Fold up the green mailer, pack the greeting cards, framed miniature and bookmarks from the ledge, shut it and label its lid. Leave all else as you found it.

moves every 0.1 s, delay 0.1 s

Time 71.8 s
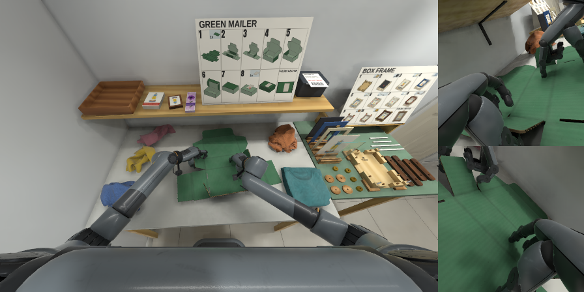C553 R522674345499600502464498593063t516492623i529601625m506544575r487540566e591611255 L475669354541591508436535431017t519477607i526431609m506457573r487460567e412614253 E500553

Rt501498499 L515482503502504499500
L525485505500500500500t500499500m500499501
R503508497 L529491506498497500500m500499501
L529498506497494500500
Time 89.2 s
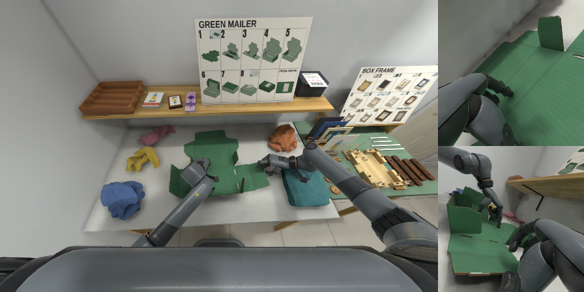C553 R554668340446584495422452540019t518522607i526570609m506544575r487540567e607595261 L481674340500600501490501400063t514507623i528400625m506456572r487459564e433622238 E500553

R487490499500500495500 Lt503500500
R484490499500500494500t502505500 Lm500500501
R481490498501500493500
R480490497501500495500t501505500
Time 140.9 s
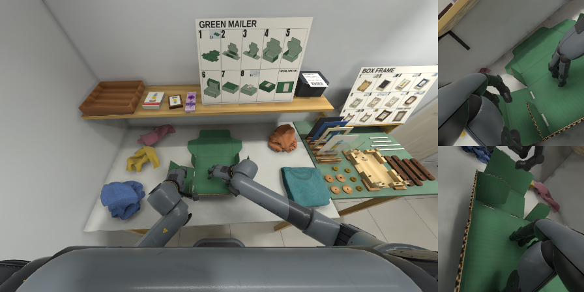C553 R500674328498600502413497549096t517487622i529604624m506606624r482608621e587613256 L460651316497600505503505400029t517484608i527423609m506456575r487460566e411612215 E500553

L500492515497519502500
L500492515497518501500t500503503i500497504
L499493516498518501500t500502503
L500494516498518501500t500503504i500498504
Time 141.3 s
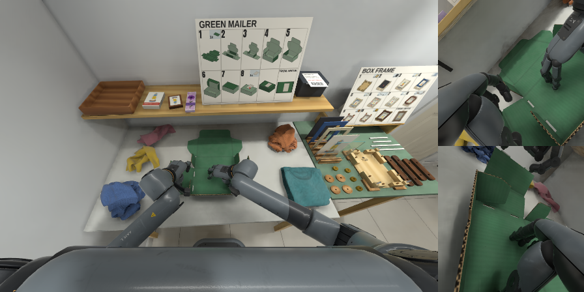C553 R500674328498600502413497549096t517487622i529604624m506606624r482608621e587613256 L460648322495600503476502403034t517488610i527419612m506456575r487460566e402609226 E500553

L500493516497518502500
L501493516497518502500t500503504i500497504
L501494515498518502500e482485529
L500494515498518501500t500501503i500498504e484485528
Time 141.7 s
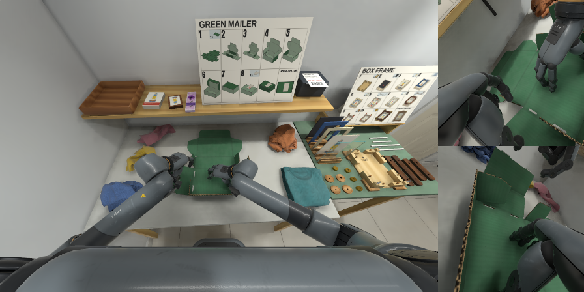C553 R500674328498600502413497549096t517487622i529604624m506606624r482608621e587613256 L460645328492600501450497413039t517491615i527416617m506456575r487460566e394604239 E500553

L501495515499518502500t500502502i500499502e488487526
L502497515500518502500t500502503i500499502
L503501516501518502500i500499501
L503503516502518503500t500502502i500499502
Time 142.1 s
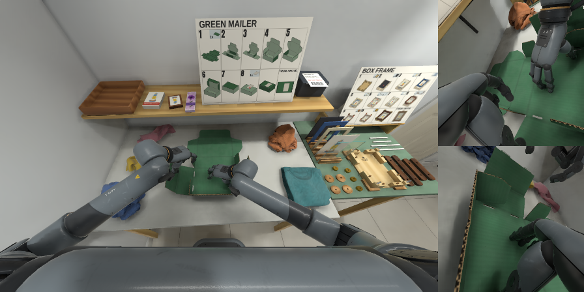C553 R500674328498600502413497549096t517487622i529604624m506606624r482608621e587613256 L461643334489599503429494430042t517494618i527414620m506456575r487460566e390599250 E500553

L503503516502517503500
L503503517502517503500t500502502i500499502
L503503517503518503500
L503502516503518503500t500501502i500498502
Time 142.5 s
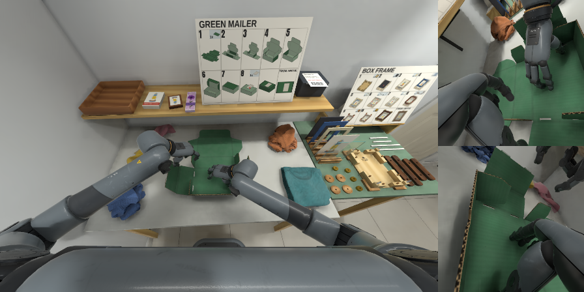C553 R500674328498600502413497549096t517487622i529604624m506606624r482608621e587613256 L462644341486598510413493451045t516495621i527412622m506456575r487460566e389595259 E500553

L503503516502518503500
L503503516502518502500t500501502i500499502
L503503516502518502500
L502503516502517503500t501501501i500499501
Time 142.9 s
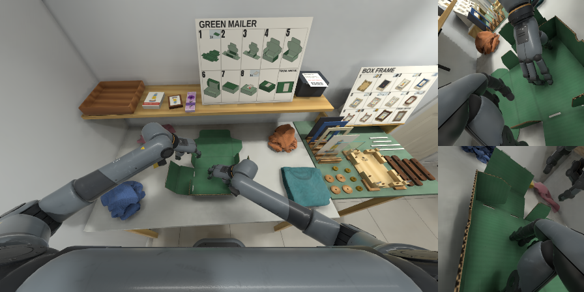C553 R500674328498600502413497549096t517487622i529604624m506606624r482608621e587613256 L463645347486597518403490476047t516497623i527410624m506456575r487460566e391591268 E500553

L502503516502517503500
L502502513502515503500
hold
hold
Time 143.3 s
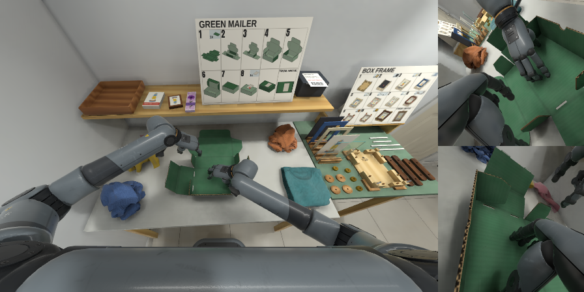C553 R500674328498600502413497548096t517487622i529604624m506606624r482608621e587613256 L464645353486596524401486498048t517497623i528409625m506456575r487460566e393590275 E500553

L499501501
hold
hold
hold
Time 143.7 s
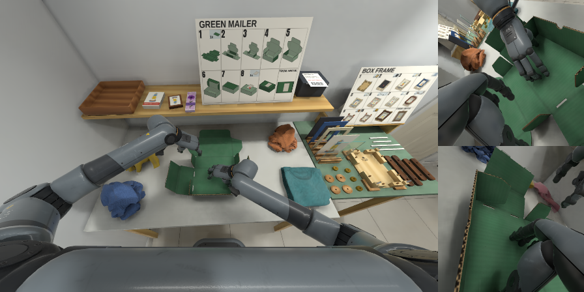C553 R500674328498600502413497548096t517487622i529604624m506606624r482608621e587613256 L464645353486596524401486498048t517498623i528409625m506456575r487460566e393590275 E500553

L499502503
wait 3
Lt500501500i500498500m500500501
Lt499510499i501489497m500497510r500500505
Lt499522496i502476492m500476533r500493525
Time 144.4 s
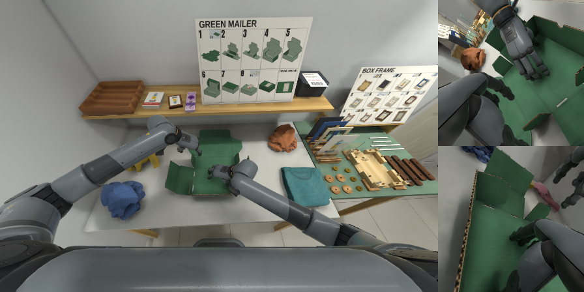C553 R500674328498600502413497549096t517487622i529604624m506606624r482608621e587613256 L464646353486596524401486498050t517498623i528408625m506456575r487460567e393590275 E500553

Lt500533488i503468485m500438538r497457546
Lt501529485m500425522r493419534
Lt501518487i502484489m500437498r493419509
Lt500507493m500470491
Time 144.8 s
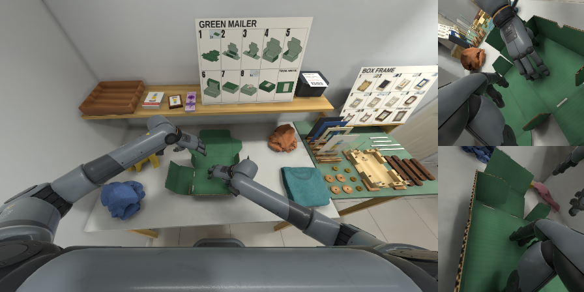C553 R500674328498600502413497548096t517487622i529604624m506606624r482608621e587613256 L464646353486596524401486498096t517533611i531376611m506390616r483402616e393590275 E500553

Lm500487494r498482491
Lt500501498
L499503502t500496503i499505505m500503504r500504504
L499506503i499505504
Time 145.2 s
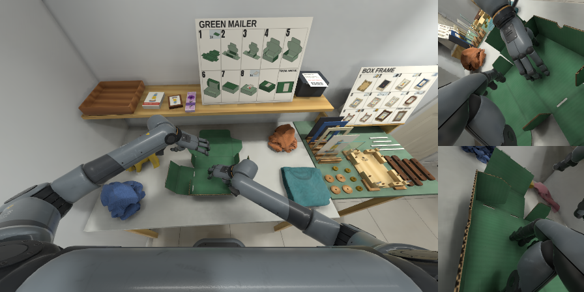C553 R500674328498600502413497548096t517487622i529604624m506606624r482608621e587613256 L464646353486596524401486498096t517537606i532370606m506369607r480370604e393590275 E500553

L500509503t500494507i499509508m500509508r501509507
L500509504t500489508i499512509m500512509r501511509
L499509504t500487508i499512509m500512509r501512508
L499509504t500488506i498514509m500513508r501512508
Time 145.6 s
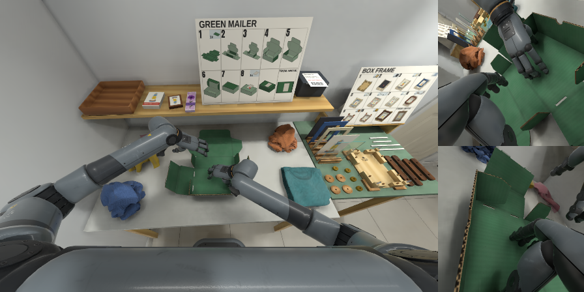C553 R500674328498600502413497548096t517487622i529604624m506606624r482608621e587613256 L464649354486596524401486498096t517527615i530382617m506381618r481381614e394591275 E500553

L500509503i498514506m500513505r501513505
L500509503i499514504m500513503r501512503
L500509503t500498500i499510502m500511501r501511501
L500509503t500498501i499508501m500511501r501511501
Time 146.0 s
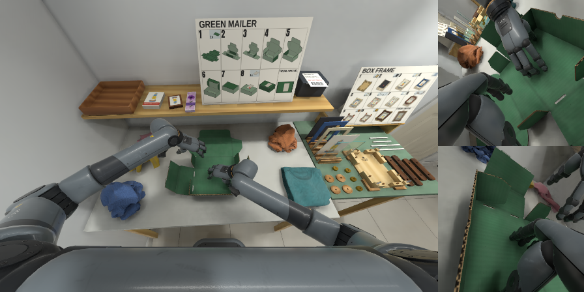C553 R500674328498600502413497548096t517487622i529604624m506606624r482608621e587613256 L464652355486596524401486498096t517517620i529400624m506397624r482397621e395592275 E500553

L500509504t500497501i499510500m500513500r501513500
L499509504500501500500t500492503i499512500m500512500r501512500
L499516504t500488503i499512500m500512500r501512500
L500529504i499513500m500512500r501512500
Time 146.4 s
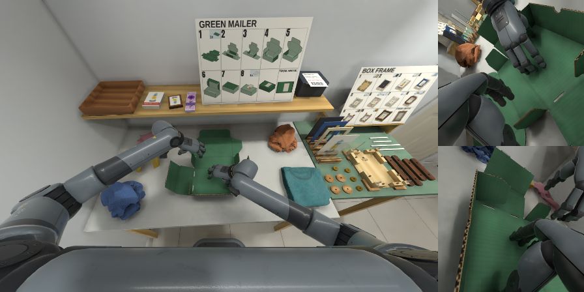C553 R500674328498600502413497548096t517487622i529604624m506606624r482608621e587613256 L464656356486596524401486499083t517511622i527413625m506412624r484413621e397593276 E500553

L501532503t499491501i499512500m500512500r501512500
L500518502t499489500i499506500m500507500r500505500
L500505501t500489500i500505500m500505500r500505500
Lt500489500m500503500
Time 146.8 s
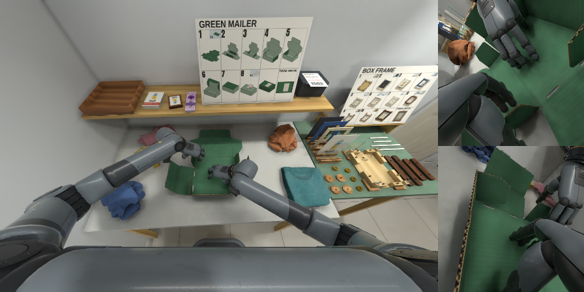C553 R500674328498600502413497548096t517487622i529604624m506606624r482608621e586613256 L464665357486596524401486499056t517497624i526425625m506425625r485424621e400596276 E500553

Lt500489500i499508500m500508500r501508500
Lt500488500i500505500m500505500r500505500
Lt500488500i500505500m500505500r500505500
Lt500488500i500505500m500505500r500505500
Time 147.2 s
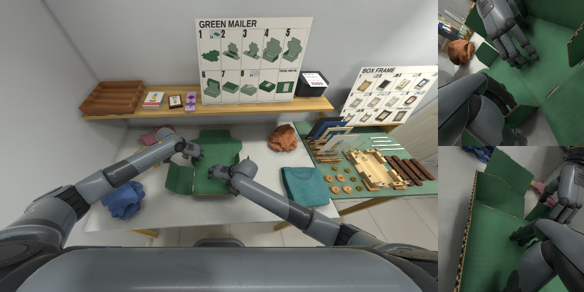C553 R500674328498600502413497548096t517487622i529604624m506606624r482608621e587613256 L464665357486596524401486499036t517484624i525432625m506431625r485431621e400596276 E500553

Li500502500m500501500
Lt501492498i500506499m500504499
Lt500498500i500501500m500501500
Lt500498500i500501500m500501500
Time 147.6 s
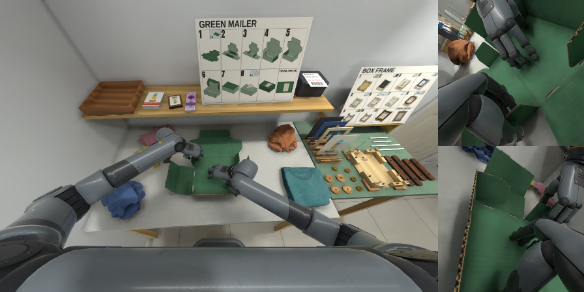C553 R500674328498600502413497548096t517487622i529604624m506606624r482608621e587613256 L464665357486596524401486499020t517472623i525437624m506435624r486436621e400596276 E500553

Lt501488497i500506498m500503499
Lt500498500i500499500m500501500
Lt500494498i500503499m500502499r501506500
Lt499504502i500498502m500500501r500502500
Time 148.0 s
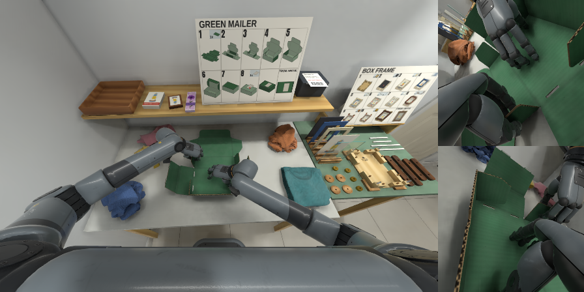C553 R500674328498600502413497548096t517487622i529604624m506606624r482608621e587613256 L464665357486596524401486499013t518467622i525439624m506437624r486436621e400596276 E500553

Lt499500501i500502501m500504501r500505500
Lt500500502i500503501r500505500
Lt500496501i499506500m500505500
Lt500495500i499506500m500506500r500505500
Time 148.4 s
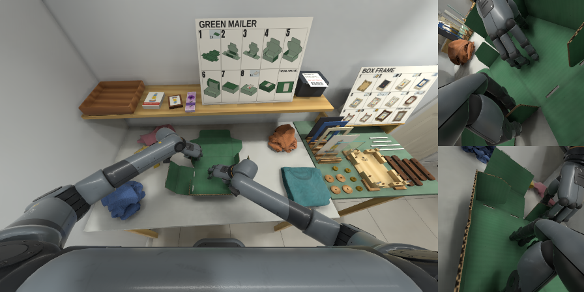C553 R500674328498600502413497548096t517487622i529604624m506606624r482608621e587613256 L464665357486596524401486499010t517467624i525441625m506441625r486442621e400596276 E500553

Lt500493500i499507500m500506500r500505500
Lt500494499m500506499
L500500500501500501500t501492497i500506497m500502498r500505500
L500498497503500503500t503479491i499513494m500505497r500504500
